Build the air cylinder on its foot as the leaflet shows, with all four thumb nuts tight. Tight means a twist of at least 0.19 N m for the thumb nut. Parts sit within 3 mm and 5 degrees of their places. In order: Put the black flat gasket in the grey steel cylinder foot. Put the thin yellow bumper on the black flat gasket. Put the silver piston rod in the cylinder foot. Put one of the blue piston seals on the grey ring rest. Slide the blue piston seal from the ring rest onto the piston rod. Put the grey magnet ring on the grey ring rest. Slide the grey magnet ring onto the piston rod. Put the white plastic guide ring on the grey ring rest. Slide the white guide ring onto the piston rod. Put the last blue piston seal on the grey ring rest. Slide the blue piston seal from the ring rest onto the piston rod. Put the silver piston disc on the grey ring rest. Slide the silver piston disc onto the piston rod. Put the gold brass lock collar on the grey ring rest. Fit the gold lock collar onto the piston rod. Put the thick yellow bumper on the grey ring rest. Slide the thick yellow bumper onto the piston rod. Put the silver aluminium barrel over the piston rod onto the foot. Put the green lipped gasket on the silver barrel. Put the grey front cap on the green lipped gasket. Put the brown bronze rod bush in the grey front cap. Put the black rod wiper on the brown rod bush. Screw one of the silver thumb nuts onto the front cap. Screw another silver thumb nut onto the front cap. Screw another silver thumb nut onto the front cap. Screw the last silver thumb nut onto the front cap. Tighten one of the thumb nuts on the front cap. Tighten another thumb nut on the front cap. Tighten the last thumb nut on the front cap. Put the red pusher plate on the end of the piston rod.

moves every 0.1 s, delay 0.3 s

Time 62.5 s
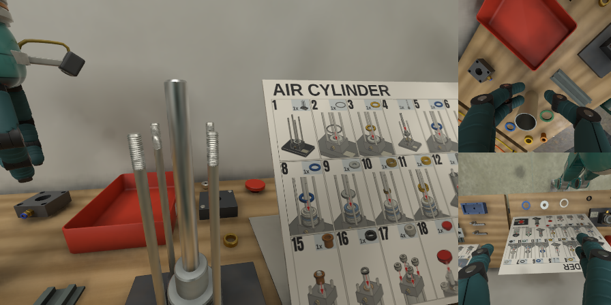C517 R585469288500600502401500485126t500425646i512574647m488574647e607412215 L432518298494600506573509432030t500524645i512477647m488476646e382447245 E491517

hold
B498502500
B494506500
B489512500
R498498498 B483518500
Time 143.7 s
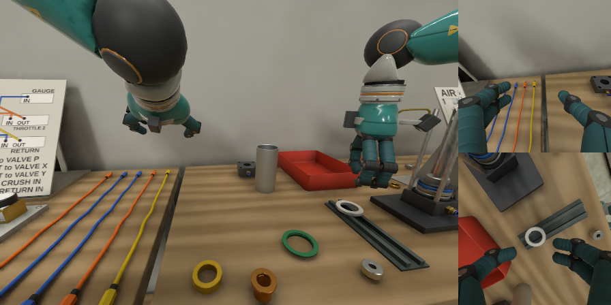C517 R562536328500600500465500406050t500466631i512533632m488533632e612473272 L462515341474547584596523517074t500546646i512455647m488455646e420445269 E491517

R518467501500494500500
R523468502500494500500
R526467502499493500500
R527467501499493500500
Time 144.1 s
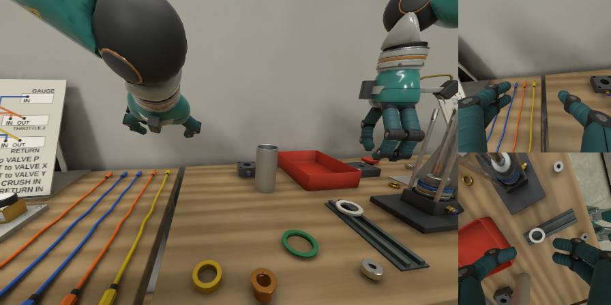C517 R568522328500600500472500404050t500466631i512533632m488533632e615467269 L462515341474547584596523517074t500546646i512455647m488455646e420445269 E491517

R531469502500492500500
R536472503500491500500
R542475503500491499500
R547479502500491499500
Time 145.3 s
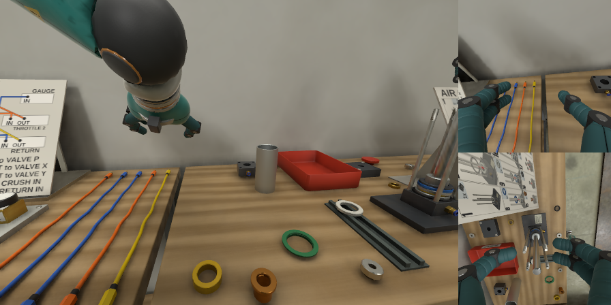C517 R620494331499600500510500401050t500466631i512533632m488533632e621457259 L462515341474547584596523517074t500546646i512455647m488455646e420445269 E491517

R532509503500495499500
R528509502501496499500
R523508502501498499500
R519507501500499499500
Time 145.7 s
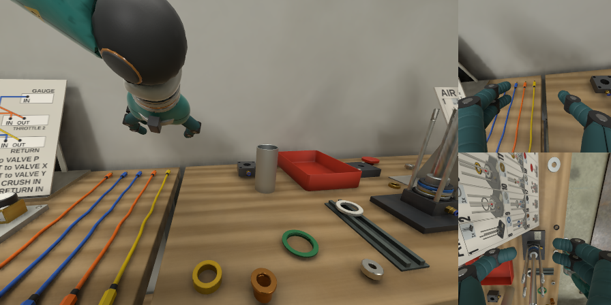C517 R638497332499600499519500402050t500466631i512533632m488533632e618458264 L462515341474547584596523517074t500546646i512455647m488455646e420445269 E491517

R510504501
hold
hold
hold
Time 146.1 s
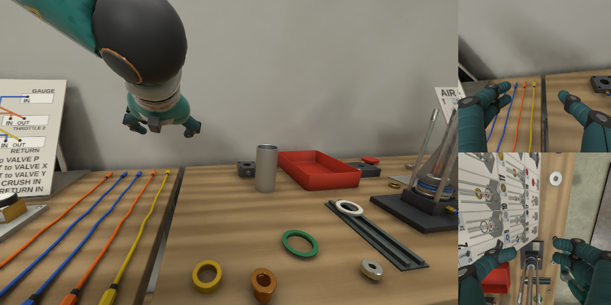C517 R647501333499600500522500403050t500466631i512533632m488533632e615459268 L462515341474547584596523517074t500546646i512455647m488455646e420445269 E491517

hold
B500498500
B499494500
B498490500
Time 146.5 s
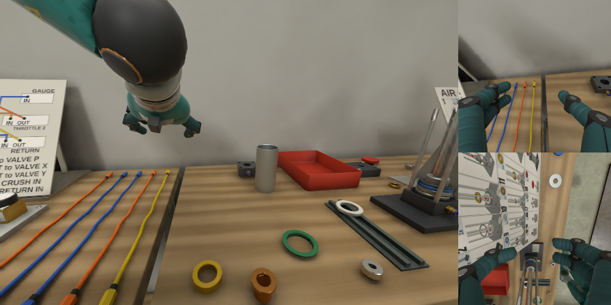C517 R647501333500600500522500403050t500466631i512533632m488533632e615459268 L462515341474547584596523517074t500546646i512455647m488455646e420445269 E491517

B498486500
B498482500
B497478500
B496475500
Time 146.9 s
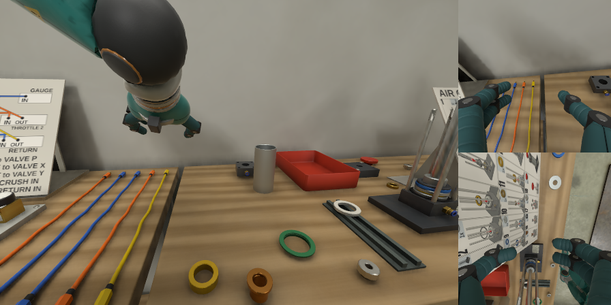C517 R647501333500600500522500403050t500466631i512533632m488533632e616459268 L462515341474547584596523517074t500546646i512455647m488455646e421445269 E491517

B496472500
B496469500
B496467501
B495465501
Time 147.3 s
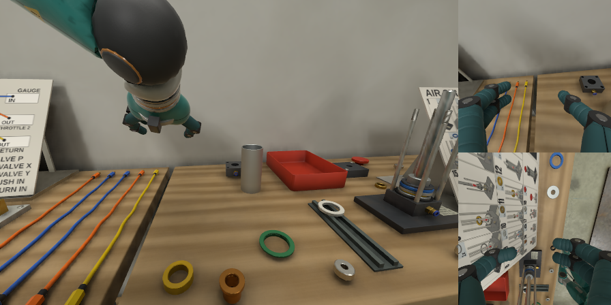C517 R647501333500600500522500403050t500466631i512533632m488533632e617459268 L462515341474547584596523517074t500546646i512455647m488455646e422445269 E491517

B495464500
B494463500
B494462500
B495462500
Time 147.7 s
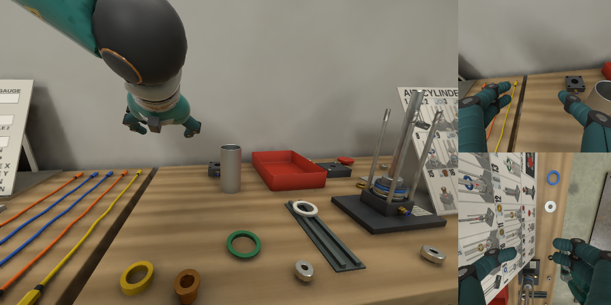C517 R647501333500600500522500403050t500466631i512533632m488533632e617459267 L462515341474547584596523517074t500546646i512455647m488455646e422445269 E491517

B495462500
B495463500
B495464500
B495466500
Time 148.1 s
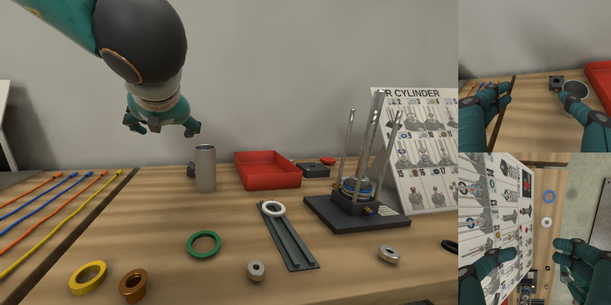C517 R647501333500600500522500403050t500466631i512533632m488533632e617459268 L462515341474547584596523517074t500546646i512455647m488455646e422445269 E491517

B495468501
B496470501
B496473500
B497476500
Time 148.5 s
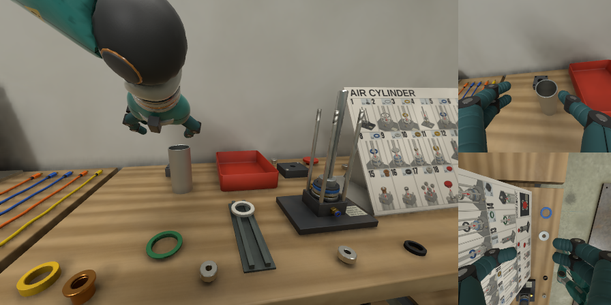C517 R647501333500600500522500403050t500466631i512533632m488533632e616459268 L462515341474547584596523517074t500546646i512455647m488455646e421445269 E491517

B497480500
B498484500
B498487500
B499491500
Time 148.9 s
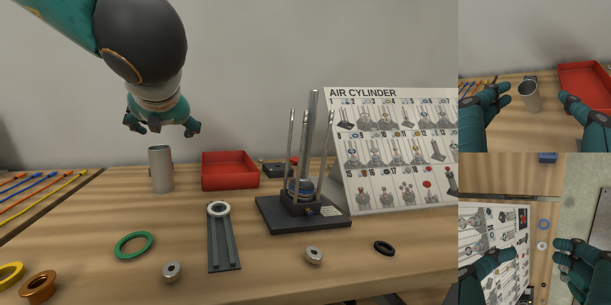C517 R647501333499600500522500403050t500466631i512533632m488533632e616459268 L462515341474547584596523517074t500546646i512455647m488455646e421445269 E491517

B499495500
hold
hold
hold
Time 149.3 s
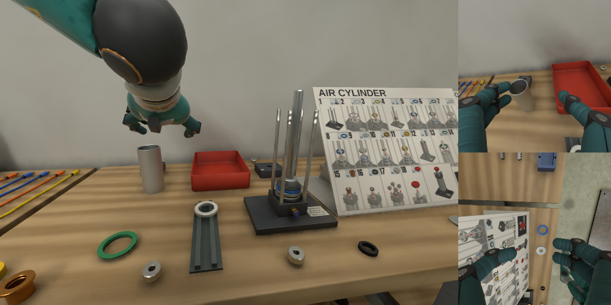C517 R647501333499600500522500403050t500466631i512533632m488533632e615459268 L462515341474547584596523517074t500546646i512455647m488455646e420445269 E491517

hold
hold
L507505495t500497500i500504500m500505500
L514511491t500496500i500505500
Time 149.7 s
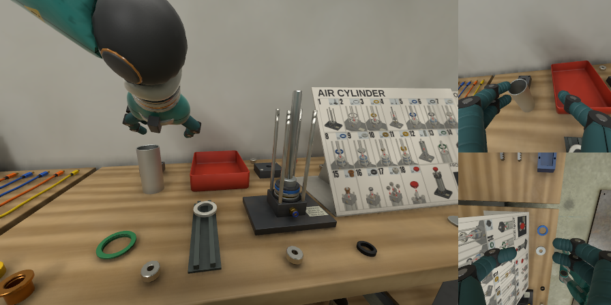C517 R647501333500600500522500403050t500466631i512533632m488533632e615459268 L462515341474547584596523517074t500546646i512455647m488455646e420445269 E491517

L520518488500500499500t500496500i500505500m500505500
L524523487t500496500i500504500m500503500
L526527484501500499500t500494499i500504499m500505500
L526529482501500499500t500498500i500502500m500501500
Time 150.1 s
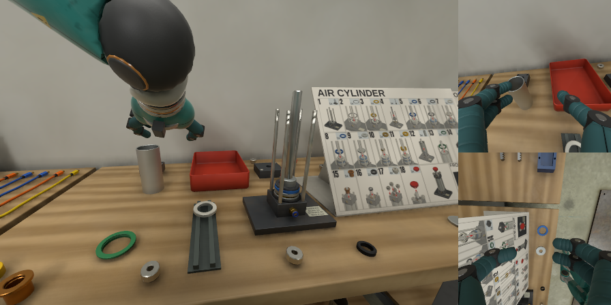C517 R647501333500600500522500403050t500466631i512533632m488533632e615459268 L466519338474547584596523517068t500543646i512458647m488459646e424448271 E491517

L524530483501500499500t500494500i500505500m500505500
L521530485500500498500t500501500i500499500m500499500
L515529488i500499500
L510526491
